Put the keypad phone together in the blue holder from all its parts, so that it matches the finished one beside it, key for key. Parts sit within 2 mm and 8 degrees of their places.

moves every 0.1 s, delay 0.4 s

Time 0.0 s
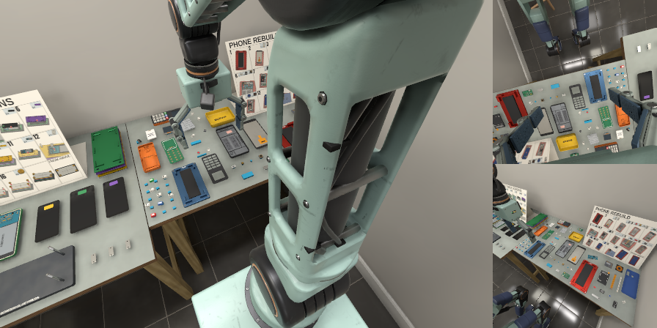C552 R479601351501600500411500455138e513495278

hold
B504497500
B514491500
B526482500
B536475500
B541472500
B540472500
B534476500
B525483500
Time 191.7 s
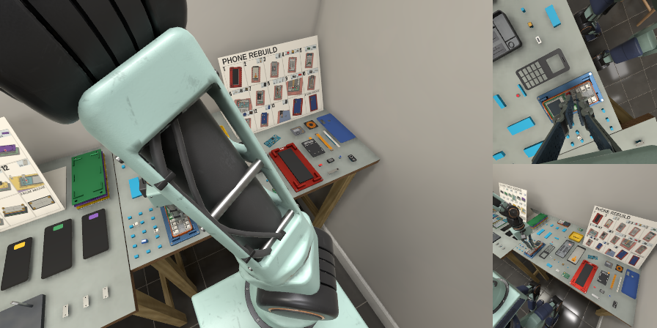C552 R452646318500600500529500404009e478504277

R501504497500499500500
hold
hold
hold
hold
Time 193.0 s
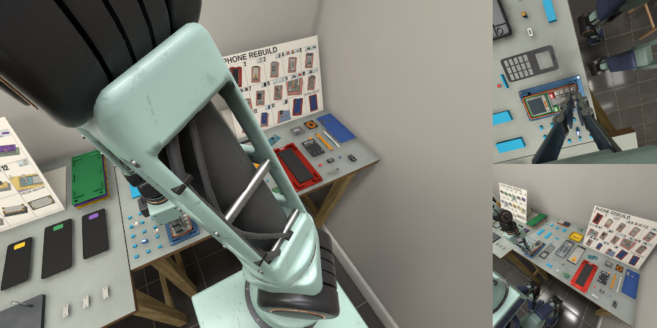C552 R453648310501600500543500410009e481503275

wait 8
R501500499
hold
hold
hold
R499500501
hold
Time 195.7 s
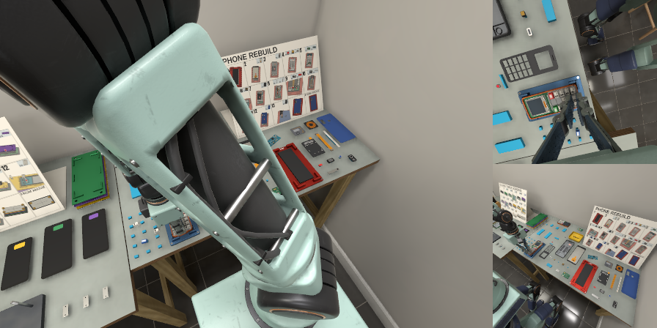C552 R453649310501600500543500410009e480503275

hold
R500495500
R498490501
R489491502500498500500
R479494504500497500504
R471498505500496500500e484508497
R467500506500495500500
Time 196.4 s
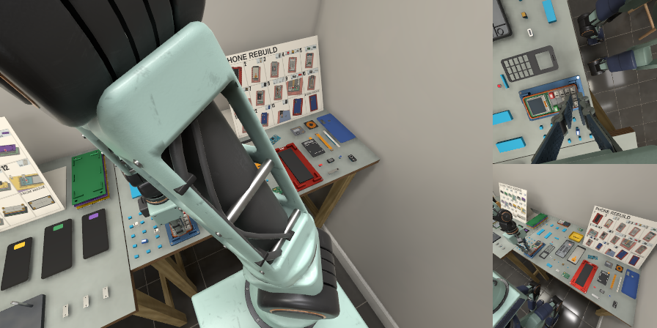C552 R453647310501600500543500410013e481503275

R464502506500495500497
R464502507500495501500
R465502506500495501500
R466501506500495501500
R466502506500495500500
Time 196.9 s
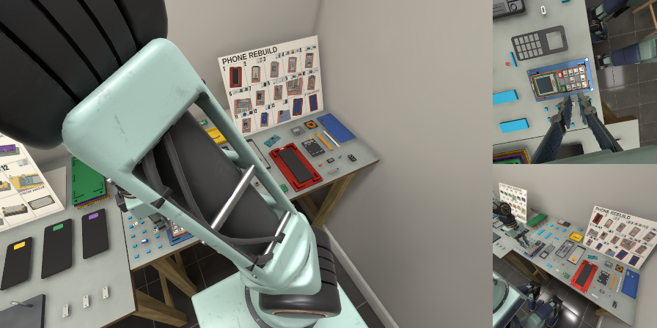C552 R440645313501600501549500413017e477505273

R469504506500495500500
R480511504
R491518502500499501504e486512502
R497517500
R499511499
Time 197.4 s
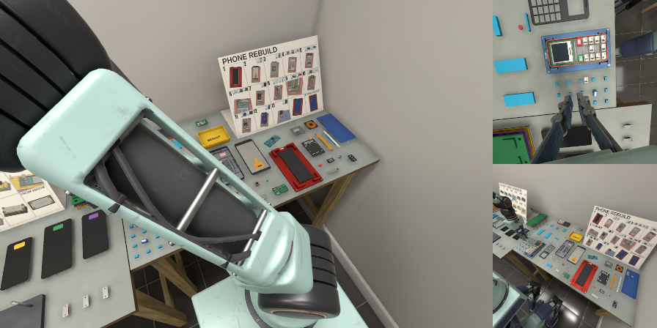C552 R421646316501600500557499418014e466512275

R500505500501500501497
R501502500
hold
hold
hold
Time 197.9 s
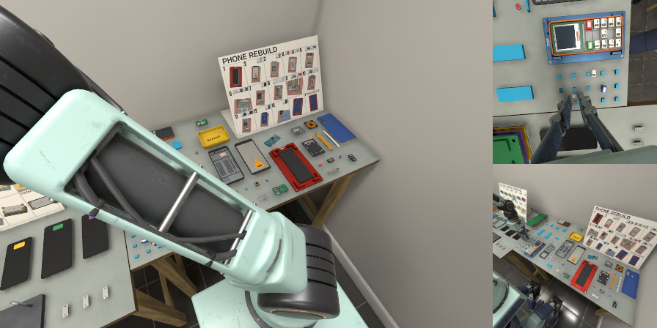C552 R417653316501600500559500419018e459518276

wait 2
R499501500
R499502500
R499503500
R500503500
R500503500
hold
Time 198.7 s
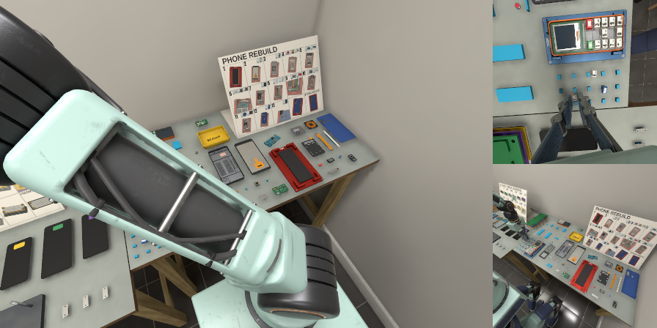C552 R417653316500600501559501419015e459518276

R500501500
R500501500
hold
hold
hold
R500500500500501500493
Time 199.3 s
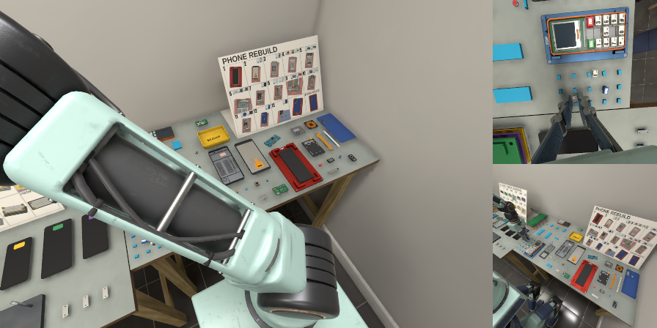C552 R417655316500600501559501419015e458518277

hold
hold
hold
hold
hold
R500495500
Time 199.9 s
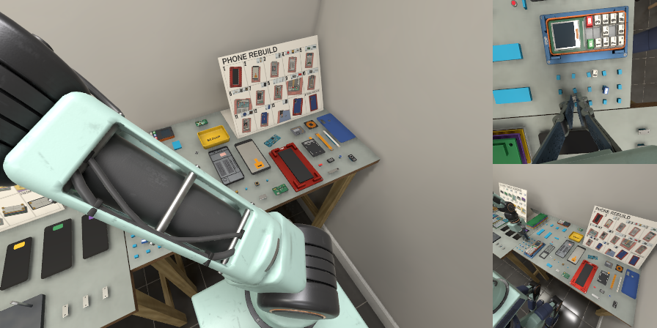C552 R417655316500600501558501419009e458518277

R500489500
R500481500
R502477500
R511481501500501500500
R521490502499503500500
R528496504500505500500
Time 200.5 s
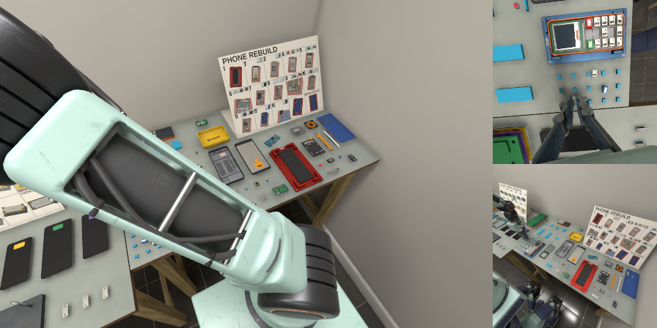C552 R417653316500600501558501419009e459517276

R531499505500505500500
R532500504500505499500
R533500504500506499500e512492500
R533500503500506499500
R531500503500505500500
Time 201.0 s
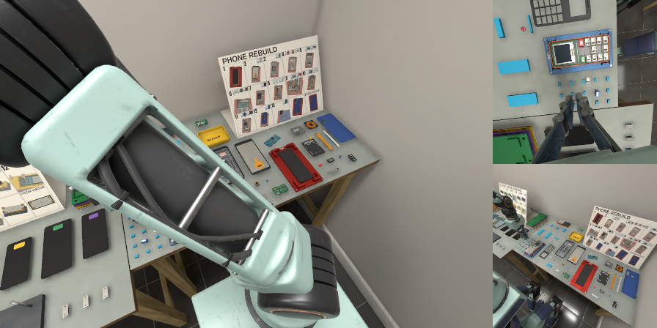C552 R425645317500600501555501416009e467511275

R527502502500504500500
R522504501500503500500
R515506499
R508506498500500499500
R503504499
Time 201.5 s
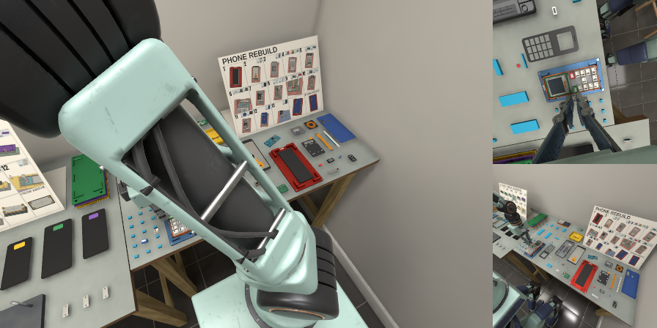C552 R440645319500600501547501412009e475506277

hold
R500500500
hold
hold
R500501500
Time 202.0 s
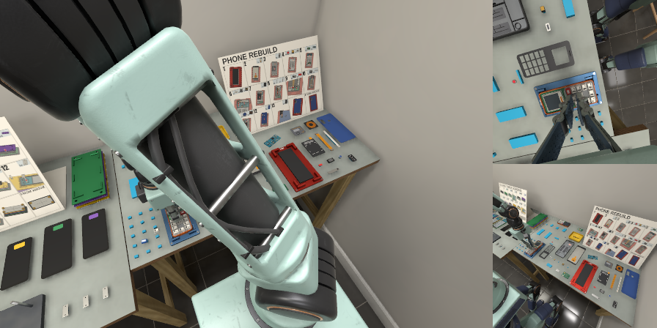C552 R449648319500600501544501410009e477505278

R500502499
hold
R501501499
R501501499
hold
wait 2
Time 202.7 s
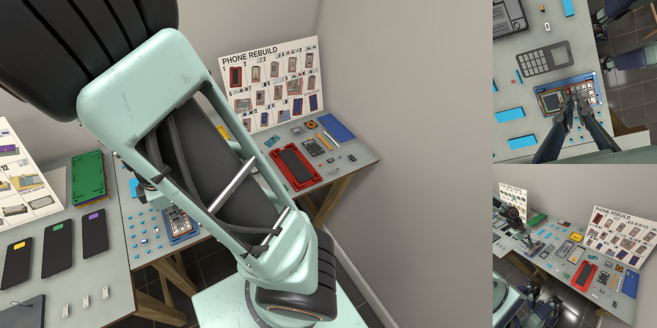C552 R449648319501600501544500410009e477505278

hold
hold
R501500501
hold
hold
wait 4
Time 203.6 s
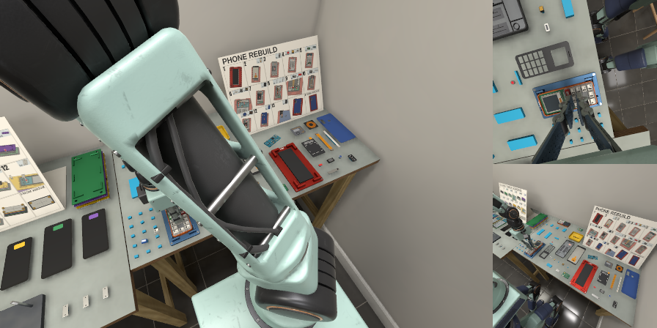C552 R450648319501600501544500410009e477505279

hold
R499500499
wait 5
R500500501
hold
hold
hold
R500499500
R499498501
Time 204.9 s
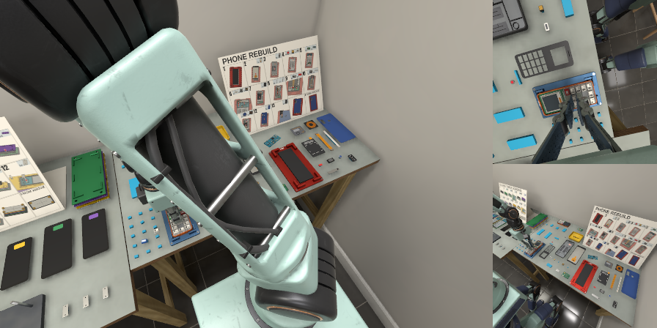C552 R450648319501600501544500410009e477505279

R499498501
hold
hold
R500501499
R501502499
hold
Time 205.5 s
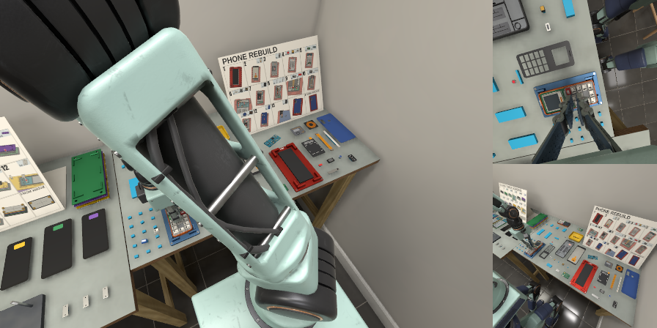C552 R449648319501600501544500410009e477505279

hold
hold
R500501500
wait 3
R500500499
hold
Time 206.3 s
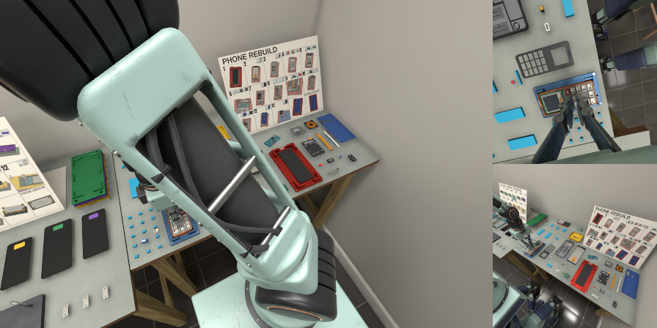C552 R450648319501600501544500410009e477505279

hold
hold
hold
hold
R501499501
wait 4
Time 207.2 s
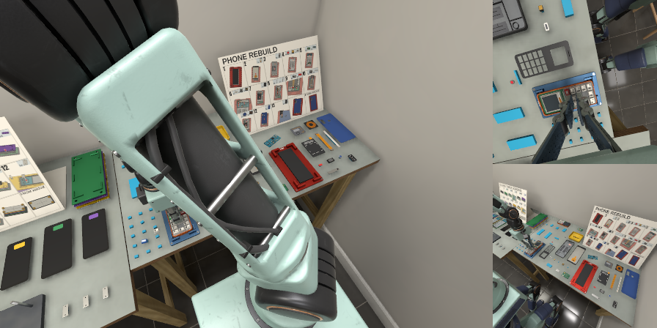C552 R450649319501600501544500410009e477505279

hold
hold
hold
R499501500
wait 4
R500500500500500500504
hold
hold
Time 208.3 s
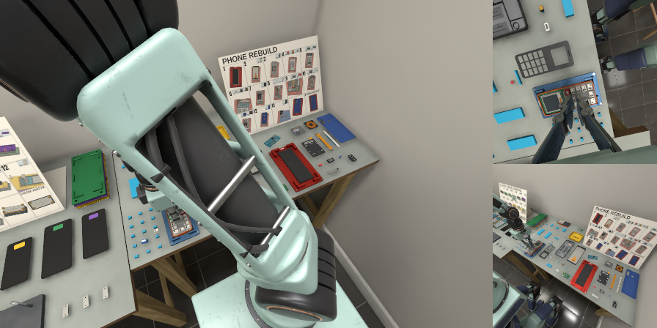C552 R450649319501600501544500410009e477505279

hold
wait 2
R500495499
R499491499500501500500
R497492498500506500500
R495496497500511500504
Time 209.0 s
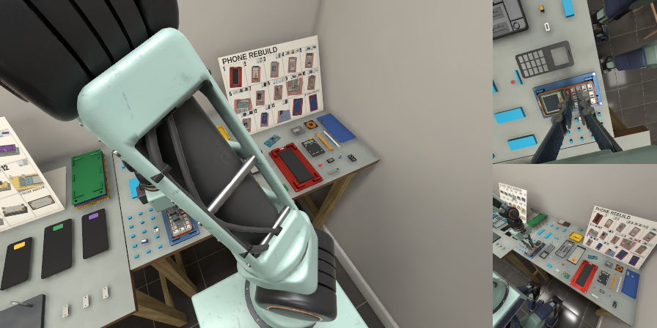C552 R450649319501600501544501410013e477505279

R494499496500515500500e495502492
R493500496500516500500
R493500495500516500497
R493500495500517500500
R493501496500517500500
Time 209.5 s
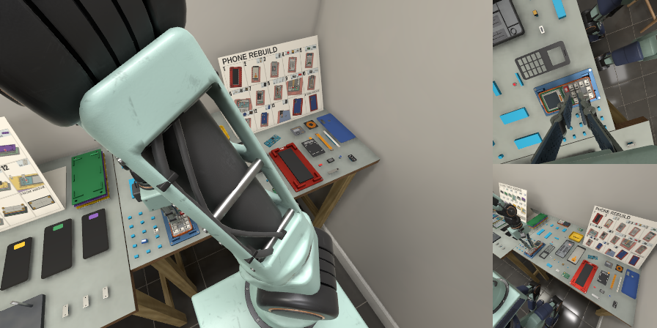C552 R448645318500600501533501406017e478504276

R492501496500517500500
R492500495500517500500
R493500495500516500500e493503491
R493501495500516500500
R492501496500516501505
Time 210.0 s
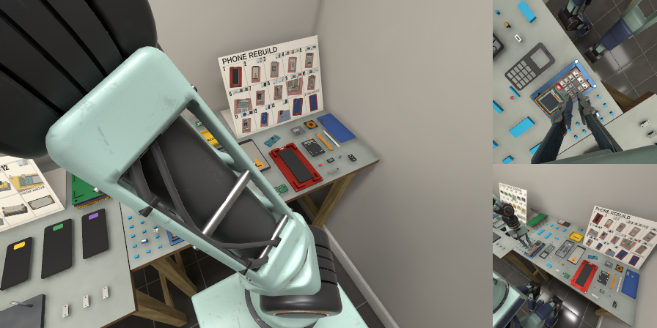C552 R444646315501600501502501400014e475506272

R493500496500517501500
R493500496500517500500
R492500495499517500500
R492501495499517500500e493505490
R493501495500516500500
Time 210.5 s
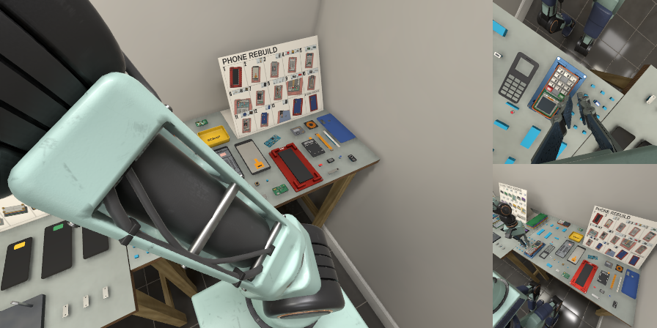C552 R440646313500600500471501404018e472507268

R493501494500516500500
R493500495500517500503
R493500496500517500500
R492500495500516500497
R493500496500516500496
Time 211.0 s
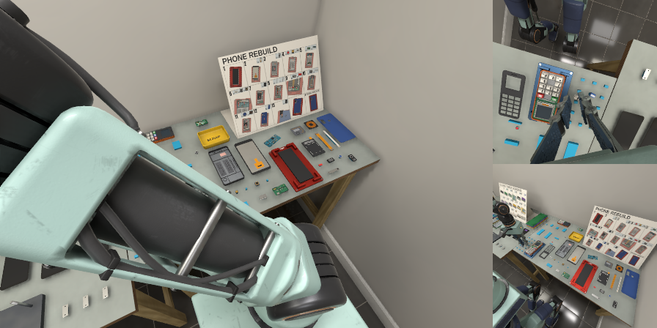C552 R436646310501600500443500418019e469509263

R493501496500516500500
R492501495500516500500
R492500495500517500500e494506488
R493500495500517500500
R493501495500516500500
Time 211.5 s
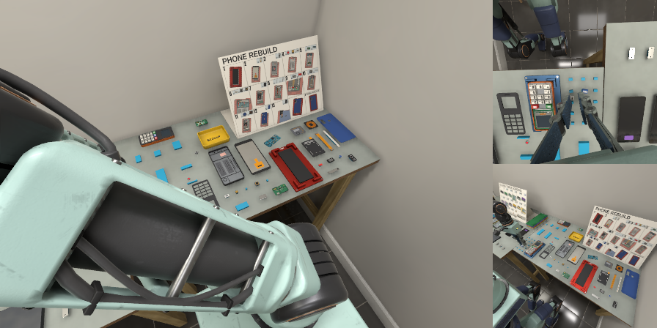C552 R432646308501600500420500440018e466512259

R494503497500516500504
R496510497500511500500
R497515498500505501500
R498515499500502500497
R499511501
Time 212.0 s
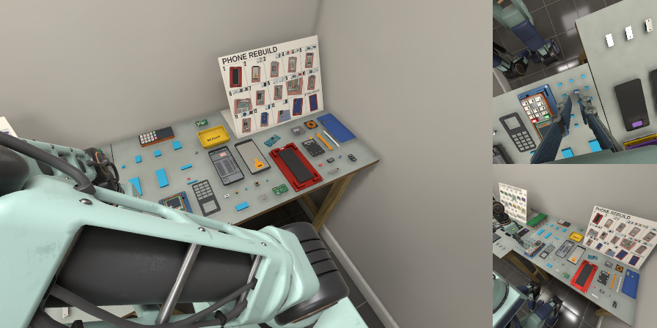C552 R428647305501600499405501467018e463515253

R500507500
hold
hold
hold
hold
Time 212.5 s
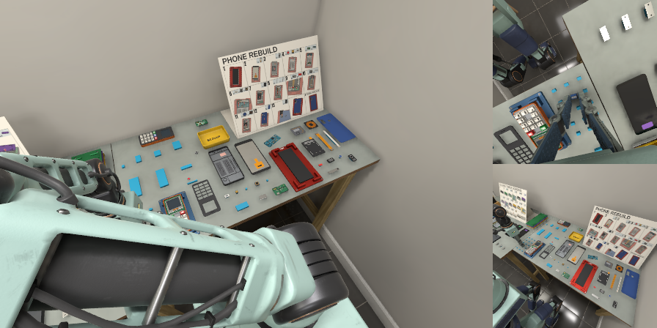C552 R427653304501600499403501475019e458519253

hold
R500499500
R500499500500500500491
hold
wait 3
R500500500500500500496
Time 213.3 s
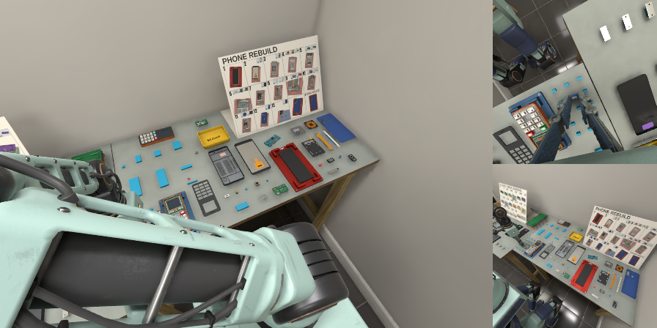C552 R427653304501600499403501475019e458519253

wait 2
R500495500e502498496
R500489500
R502484501
R505482504500499500500
R513487511500496500500
R520495517500494500500
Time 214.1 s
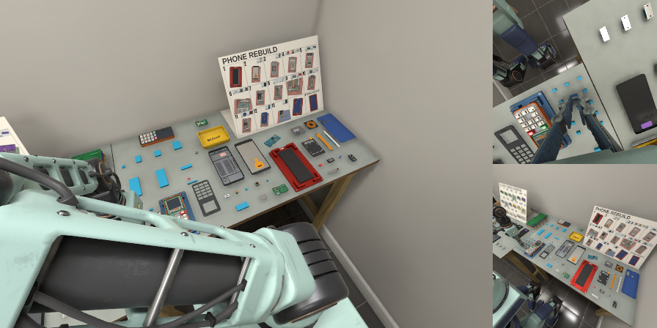C552 R427652304501600499403500475013e458519253

R524500521500494500500e505494516
R525500522500493500500
R524499521500493500500
R523500521500494499500
R521500518501495499500
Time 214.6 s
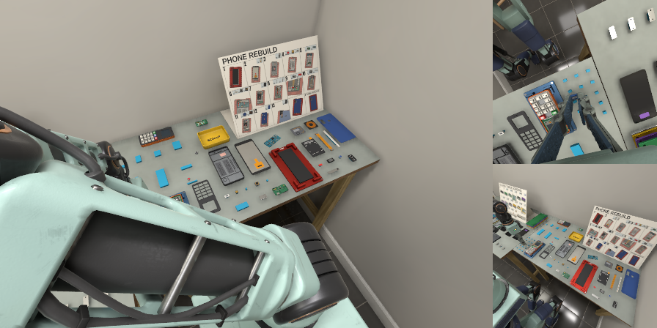C552 R433646310500600499405500469013e464513255

R517501514501495500500
R511504509
R505506505500499499500
R501504502
hold
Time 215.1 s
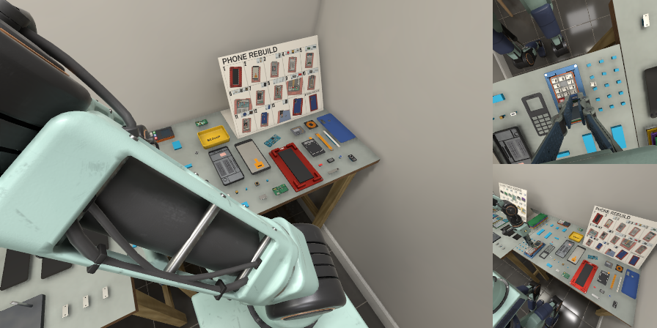C552 R445645320500600499409500459013e467511265

hold
R500501500
R500502500e497502500
R500503500
R500502500
R500502501
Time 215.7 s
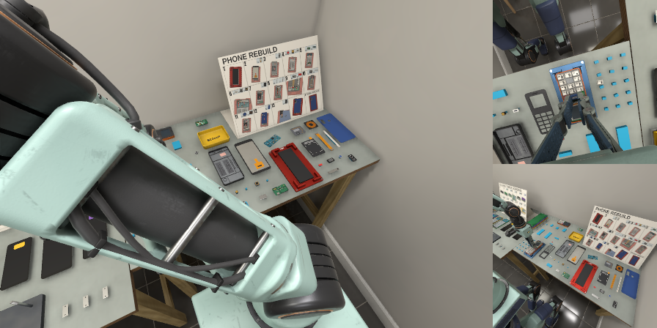C552 R448647322501600500410501457013e466511268

hold
hold
hold
hold
R500500500500500501514
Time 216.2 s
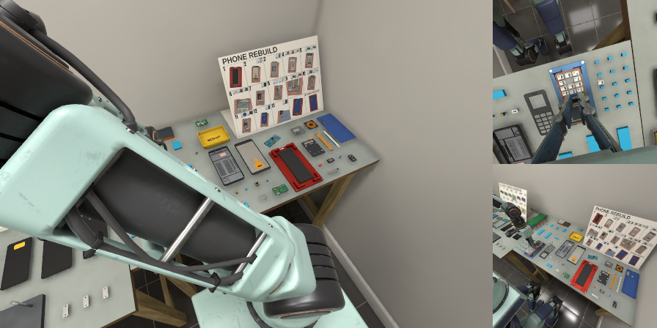C552 R448648323501600500410501457013e465512268

R500500500500500501504
hold
hold
hold
hold
hold
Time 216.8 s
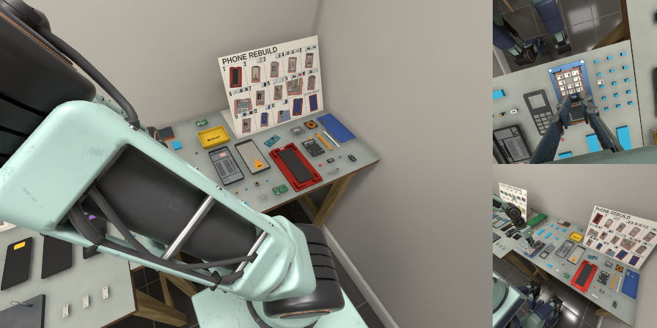C552 R447648323500600500410500457021e465511269

R500496499
R499492498
R493493493500502500500
R486497489500504500500
R480500484500506499500e493506482
R478502481500507499500
R477504480500507500500
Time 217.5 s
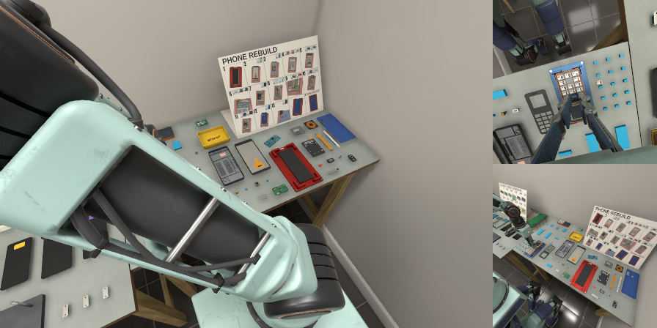C552 R447646322500600500410500457018e467511268

R480506482500506501500
R486511488500504501500
R493515495
R498514499
R500510500e492506502
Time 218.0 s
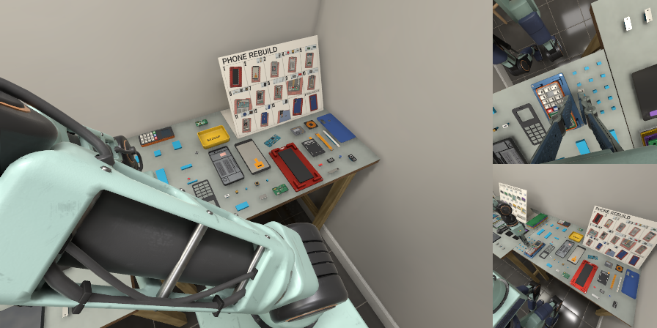C552 R436647312501600500405501468018e464513259

hold
hold
hold
hold
R500501500
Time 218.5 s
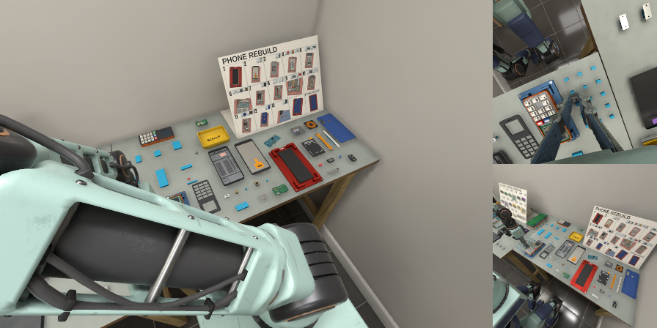C552 R434654310500600500405500470018e459517258

hold
R501502500
R501502500
R500503500
hold
R500502500
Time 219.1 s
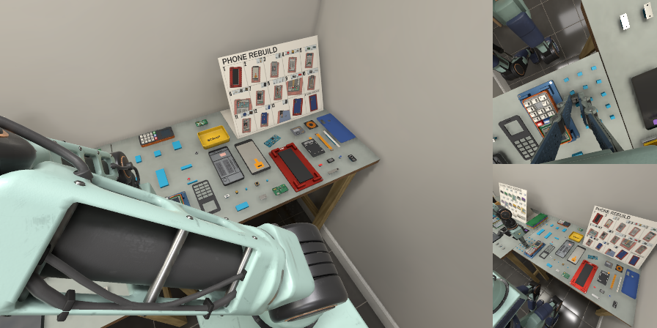C552 R434654310500600500405500470018e459517258

hold
hold
hold
R500500500500500500492
hold
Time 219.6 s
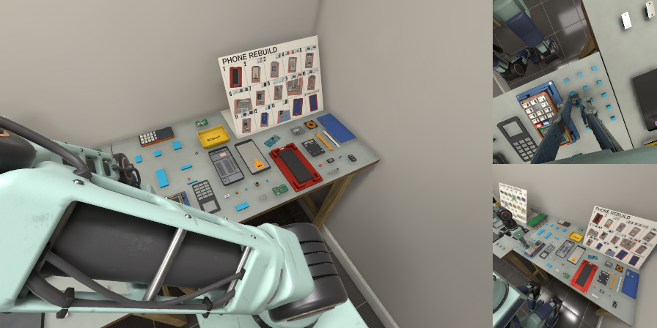C552 R434655310500600500405500470018e458518259

hold
hold
hold
hold
R500495500
R500489500
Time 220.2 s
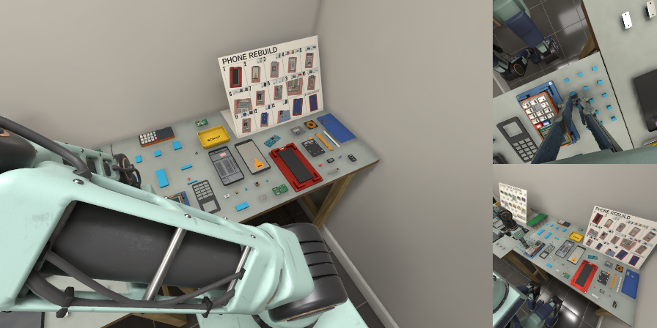C552 R434655310500600500405500470013e458518259

R501482499
R504479500
R513484501500497499500
R522491502500495499500
R529497503500494500500
R531499503500494500500
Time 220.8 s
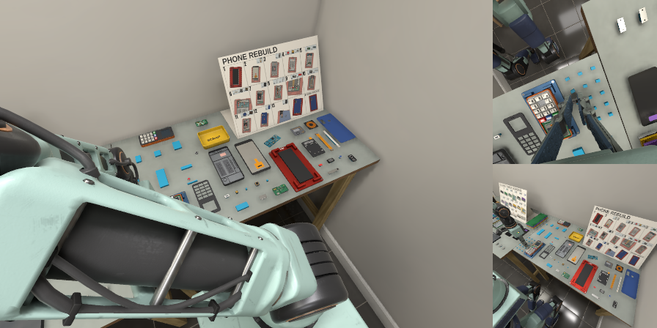C552 R434649310500600500405500470013e461515258

R528501503500494499500
R522502502500495499500e507496505
R514504501500497499500
R506505500
R502504500
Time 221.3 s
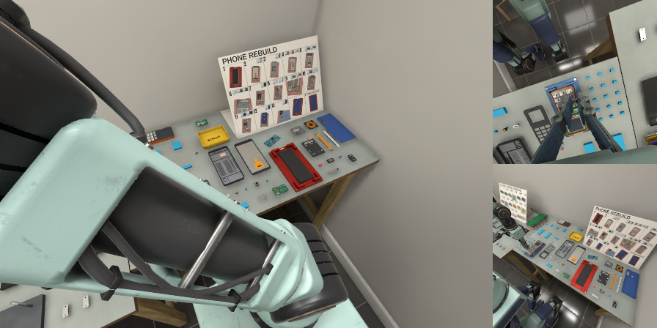C552 R447646311500600500408500461013e470508261

R501502500
hold
hold
hold
R499501500
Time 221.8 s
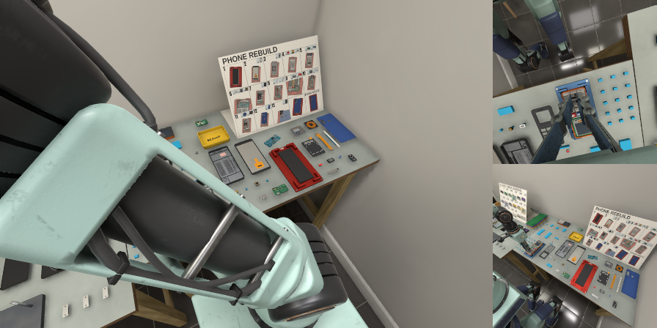C552 R453647312501600500410501457013e472507263

R499502500
hold
hold
hold
hold
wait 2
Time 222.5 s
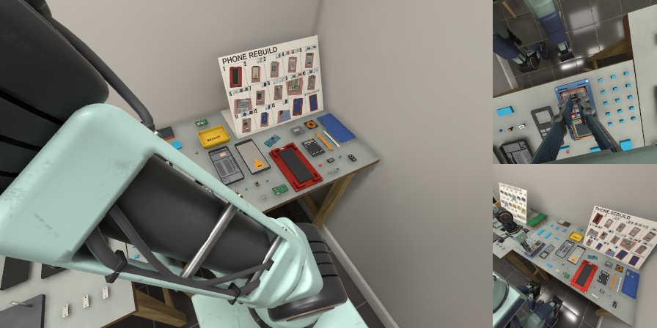C552 R453648312501600500410501457013e471508263

R500501500500500500514
R500501500500500500504
hold
hold
hold
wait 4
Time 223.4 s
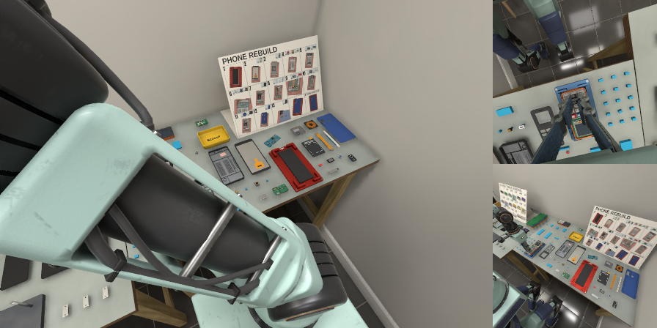C552 R453648312501600500410501457014e471508263

R501495501
R501491501500501500500
R501492502500507500504
R502497503500512500500
R502499504500516500500
R503500505500517500500
